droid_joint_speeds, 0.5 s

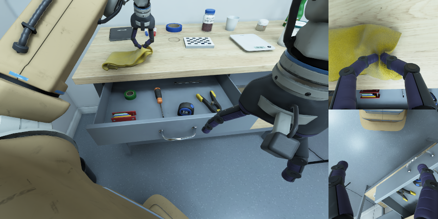R joints 139 -11 -89 87 -84 45 100, 284 11 258, 0 0 -100, 0 100 0, 126, tips 0 -74 146, 0 74 147. L joints 125 8 126 46 57 50 -27, 547 524 223, 17 27 -95, 66 -74 -9, 2, tips 0 2 145, 0 -16 145. Torso joints 375. Camera 98 51 495, 53 42 -74, 62 -79 0

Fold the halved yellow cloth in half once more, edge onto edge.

[0.00, 0.00, 0.00, 0.00, 0.00, 0.00, 0.00, 0.00, 0.000, 0.000, 0.000, 0.000, 0.000, 0.000, -0.03, -0.07, 0.03, -0.01, -0.06, -0.03, 0.07, 1.00, 0.000, 0.000, 0.000, 0.000, 0.000, 0.000, 0.000]
